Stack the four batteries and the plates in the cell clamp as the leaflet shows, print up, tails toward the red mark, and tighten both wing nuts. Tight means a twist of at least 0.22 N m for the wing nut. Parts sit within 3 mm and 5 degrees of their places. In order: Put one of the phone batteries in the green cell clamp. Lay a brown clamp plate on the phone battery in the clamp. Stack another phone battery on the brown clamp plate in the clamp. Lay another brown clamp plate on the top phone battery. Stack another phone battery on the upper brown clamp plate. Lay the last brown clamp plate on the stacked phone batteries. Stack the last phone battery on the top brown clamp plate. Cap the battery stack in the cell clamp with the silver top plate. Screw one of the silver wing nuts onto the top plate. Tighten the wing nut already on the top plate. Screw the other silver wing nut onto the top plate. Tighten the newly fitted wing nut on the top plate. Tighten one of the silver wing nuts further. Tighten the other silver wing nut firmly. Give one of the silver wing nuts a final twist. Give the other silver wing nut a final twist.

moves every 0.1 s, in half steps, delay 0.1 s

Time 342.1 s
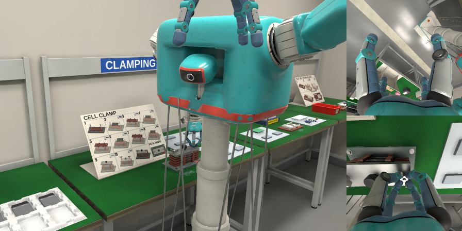C514 R528630607500600500599500488011t500488623i512500624m500512623r488500623e488519626 L512498365500600500434500575126t500573623i573500623m500427623r427500623e576477364

R500496498500526500500i482498489m502484491r516498491
R500496498500526500500i482498490m502484491r515498491
R500496498500526500500i482498490m502485491r515498491
R500496498500522500500i482498490m502485491r515498491
R500496500500516500500i482498490m502485491r515498491
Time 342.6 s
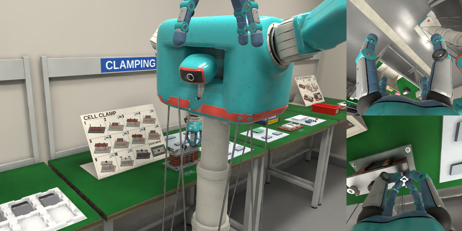C514 R528630607500600500593500464011t500488623i512500624m500512623r488500623e491517627 L512498365500600500434500575126t500573623i573500623m500427623r427500623e576477364

Ri482498490m502485492r515498492
Rt501510495i484498491m502487493r513498493
Rt501509495i486498492m502489494r511498494
Rt501510495i483498491m502487493r513498493
Rt501509495i485498491m502489494r511498494
Rt501508496i486498492m502490495r510498495
Ri486498492m502490495r510498495
Ri486498493m502490495r511498495
Ri486498493m502490495r511498495
Ri486498493m502490495r511498495
Rt500506497i489499494m502492496r508499496
Rt500502499i496500498m501497499r503500499
Rt500499500i501500500m500501500r499500500
Rt500498500i502500500m500502500r498500500
Rt500497500i503500500m500503500r497500500
Rt500496500i504500500m500504500r496500500
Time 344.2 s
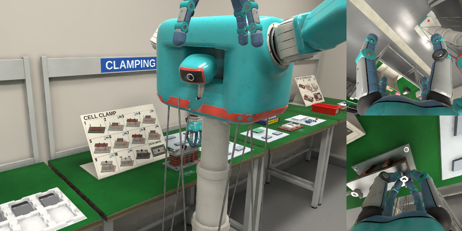C514 R528630607500600500591500458014t500486623i514500624m500514623r486500624e492516627 L512498365500600500434500575126t500573623i573500623m500427623r427500623e576477364

Rt500489500i512500500m500513500r489500500
Rt500485500i515500499m500516500r485500500
Rm500512500
hold
hold
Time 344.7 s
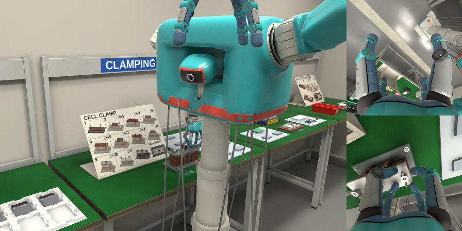C514 R528630606500600500591500458044t500471623i527500623m500528623r473500623e492516627 L512498365500600500434500575126t500573623i573500623m500427623r427500623e576477364

hold
hold
hold
R500496500498480500500
R500496500498454500500e477512496
R500498500500428500500
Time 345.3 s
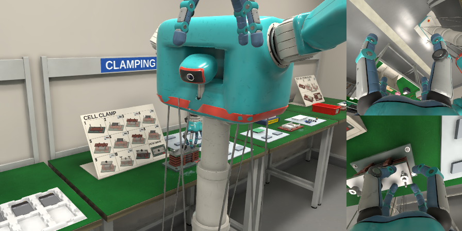C514 R528629606500600500595500468048t500469623i531500623m500531623r469500623e491517627 L512498365500600500434500575126t500573623i573500623m500427623r427500623e576477364

R500498500500410500500
R500498500500400500500
R500498500500398500500
R500496502500400500500
R500496502500400500500e469522491
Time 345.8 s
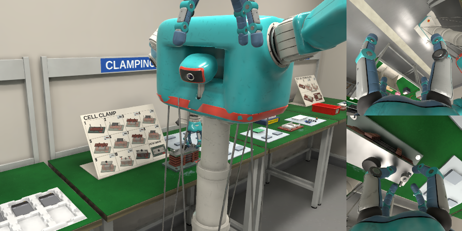C514 R528630606500600500585500553048t500469623i531500623m500531623r469500623e483522625 L512498365500600500434500575126t500573623i573500623m500427623r427500623e577477364

R500498500500400500500
R498498498500398500500
R500496500500398500500
R500498500500400500500
R500498500500400498500e474522487
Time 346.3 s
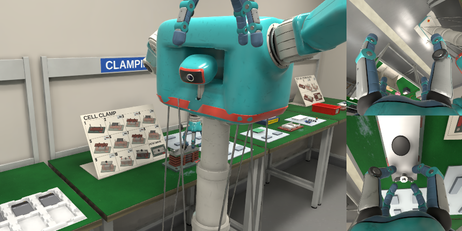C514 R528629607500600500505500600048t500469623i531500623m500531623r469500623e476527622 L512498364500600500434500575126t500573623i573500623m500427623r427500623e576477364

R500498500500400498500
R500498500498398500500
R502498500498398500500
R502498500500398500500e480524482
R500498500500400500500
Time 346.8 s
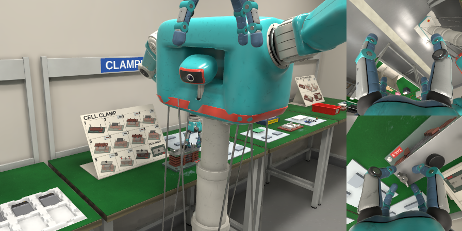C514 R528630607500600500427500568048t500469623i531500623m500531623r469500623e471533619 L512498364500600500434500575126t500573623i573500623m500427623r427500623e576477364

R498498500500400500500
R500496500500400500500
R502496500500400500500e482526480
R502498500500398500500
R500498500500398500500
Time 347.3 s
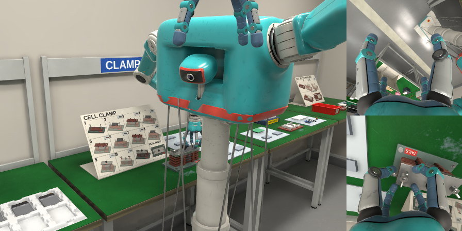C514 R528630606500600500404500471048t500469623i531500623m500531623r469500623e466539614 L512498365500600500434500575126t500573623i573500623m500427623r427500623e576477364

R500498502500398500500
R500498502500400500500e493514487
R502498500500404500500e498504496
R502496500500422500500e502498502
R500496500500442500500
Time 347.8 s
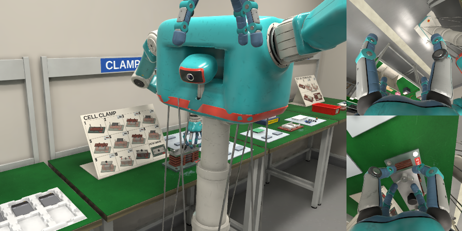C514 R528630606501600500466500406048t500469623i531500623m500531623r469500623e463543610 L512498365500600500434500575126t500573623i573500623m500427623r427500623e576477364

R500496500500470500500
R500498500500490500500
hold
hold
R500496500
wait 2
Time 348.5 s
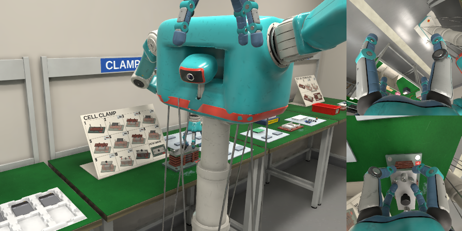C514 R528630607501600500486500401048t500469623i531500623m500531623r469500623e463544610 L512498365500600500434500575126t500573623i573500623m500427623r427500623e577477364

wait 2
Rt500505500i496500500m500496500r505500500
Rt500506500m500495500r506500500
Rt500506500i496500500m500495500r506500500
Rt500506500i495500500m500495500r506500500
Rt500506500m500495500r506500500
Rt500506500i495500500m500495500r506500500
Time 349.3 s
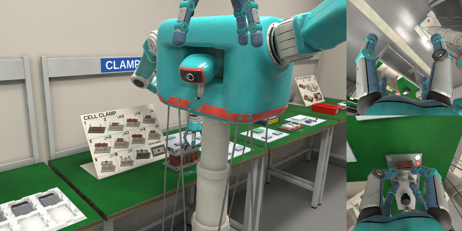C514 R528630607501600500486500401035t500477623i526500623m500525623r476500624e463544610 L512498364500600500434500575126t500573623i573500623m500427623r427500623e577477364

Rt500506500i495500500m500495500r506500500
Rt500506500i495500500m500495500r506500500
Rt500506500i495500500m500495500r506500500
Rt500506500i495500500m500495500r506500500
Rt500501499i495500500m500495500r507500499
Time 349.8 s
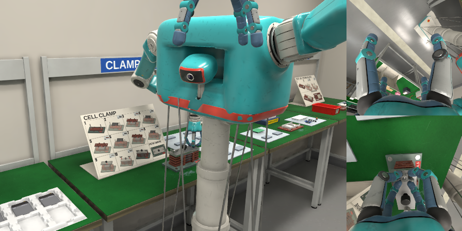C514 R528630607501600500486500401019t500486624i519500623m500518623r484500624e463544610 L512498365500600500434500575126t500573623i573500623m500427623r427500623e577477364

Rt500500499i495500500m500495500r507500499
Ri495500500m500494500r502500499
Rt500503499i498500499m500498499r504500498
R502498500t500510496i489500494m500489494r514500493
Rt500515492i482500489m500482489r521500487
Rm500482489r521500487
Rt500515492i480500488m500480488r522500486
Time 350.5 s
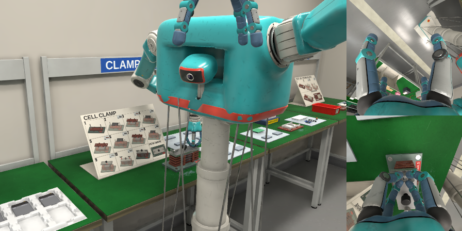C514 R527630607500600500486500401012t500488623i514500623m500513623r489500624e463544610 L512498365500600500434500575126t500573623i573500623m500427623r427500623e577477364

Rt500516491i478500486m500478486r524500485
R502496500500502500500t500517489i476500484m500476484r526500482
R504496500500508500500
R504496498500516500500
R504496498500526500500t500516490i475500484r525500483
R504496498500534500500
R502496498500538500500
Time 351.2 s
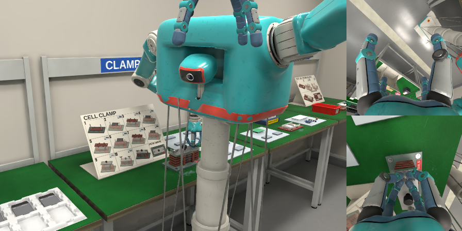C514 R527630607500600500475500403010t500489623i514500623m500512623r490500623e463543611 L512498365500600500434500575126t500573623i573500623m500427623r427500623e577477364

R502496498498540498500
R502496498498538500500
R502496498500538500500
R502496496500538500500
R502496496500540500500
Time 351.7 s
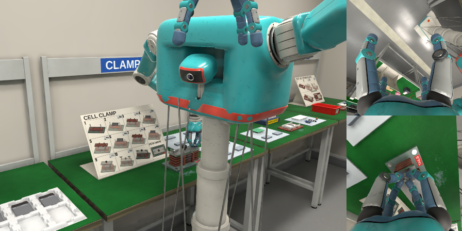C514 R527630607500600500443500418010t500489623i514500623m500512623r490500623e465540613 L512498365500600500434500575126t500573623i573500623m500427623r427500623e577477364

R502496496500540500500
R502496496500538500500
R502496496498538500500
R502496496498538500500
R500496496500538500500e502496504
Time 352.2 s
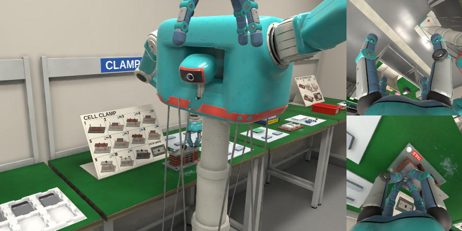C514 R528630607500600500418500443010t500489623i514500623m500512623r490500623e467537616 L512498365500600500434500575126t500573623i573500623m500427623r427500623e577477364

R500496496500540500500
R500496496500540500500
R500496496500538500500
R500496496500538500500
R499496494498538500500
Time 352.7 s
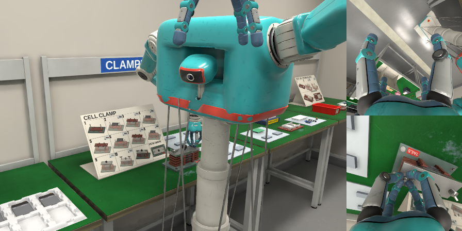C514 R528630607500600501403501476010t500489622i514500623m500512623r490500623e469535617 L512498365500600500434500575126t500573623i573500623m500427623r427500623e576477364

R498496496498538500500
R498496496500540500500
R498494496500540500500
R498494496500538502500
R498496498500538502500
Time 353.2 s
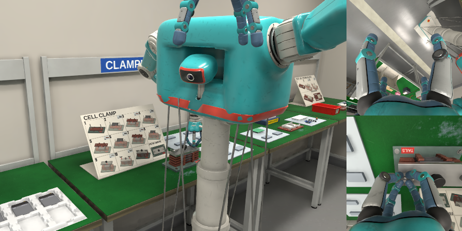C514 R528630607501600500401501512010t500488623i513500622m500512623r489500623e471533619 L512498365500600500434500575126t500573623i573500623m500427623r427500623e576477364

R498496498500538500500
R498494498500538500500e500494502
R498494498500540500500t500515491i478499486m501479486r523499485
R498496498500540500500t500517490i476499484m501477485r525499483
R498494498500538502500m501477485
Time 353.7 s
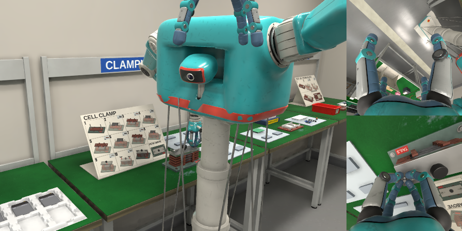C514 R528630607501600500411501546010t500488623i513500622m500512623r489500623e472531620 L512498365500600500434500575126t500573623i573500623m500427623r427500623e576477364

R500494498500538502500i476499484
R500496498500538500500i476499484m501477485
R498496498500538500500
R498494498500538500500
R498496498500538502500
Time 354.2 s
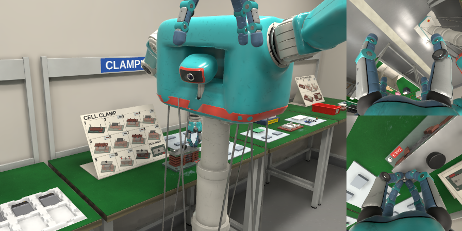C514 R528630607501600500433500574010t500488623i513500622m500512623r489500623e475529621 L512498365500600500434500575126t500573623i573500623m500427623r427500623e577477364

R498496498500536502500
R498496498498528500500
R498496498498518500500
R498496498500514500500
R498496498500512502500
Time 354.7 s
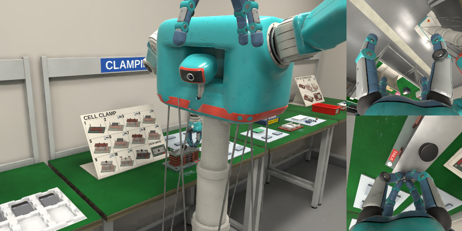C514 R528630607501600500456501590010t500488623i513500622m500512623r489500623e476527622 L512498365500600500434500575126t500573623i573500623m500427623r427500623e577477364

R498496498500512502500
R498496498500514500500
R498496498500514500500
R498496500500512500500
R498496500500512500500t500516490i477499484r525499483
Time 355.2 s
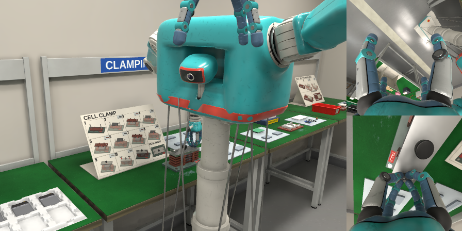C514 R528630607501600500467500594010t500489623i513500622m500512623r489500623e477527623 L512498365500600500434500575126t500573623i573500623m500427623r427500623e577477364

R498496498500512502500i477499484r525499483
R498496500500512502500i477499484r525499483e498502500
R498496500500514500500
R498496498500514500500i477499484r525499482
R500498500500494500500i477499484r525499482 L500498500
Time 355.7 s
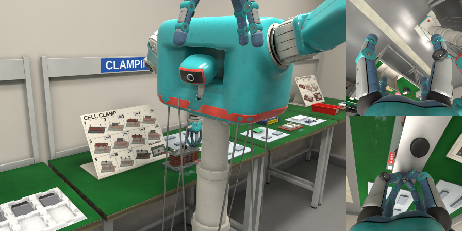C514 R528630607501600500478500598010t500489623i512500622m500512623r489500623e477527623 L512498365500600500434500575126t500573623i573500623m500427623r427500623e576477364

Ri477499484r525499482
Ri477499484r525499483
Ri477499484r525499483
Ri477499484r525499483
R500498500500502500500t500511494i483499490m500484491r518499489
R500496500500508500500i483499490r518498489
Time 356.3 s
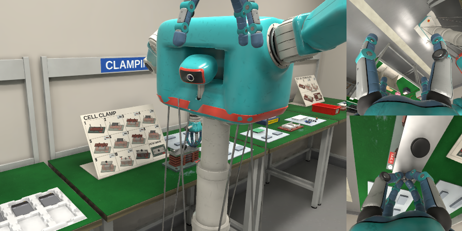C514 R528630607501600500476500597010t500489623i513500622m500512623r489500623e477527623 L512498365500600500434500575126t500573623i573500623m500427623r427500623e576477364

R500496500500512502500i483498490m500484490r518498489
R500496500500512502500t500513493i482498489m500482489r520498488
R500496500500508500500t500514491i480498487m500480487r522498485
Rt500516490i478498485m500478485r525498483
R500496500500502500500i477498484m500477484r525498482
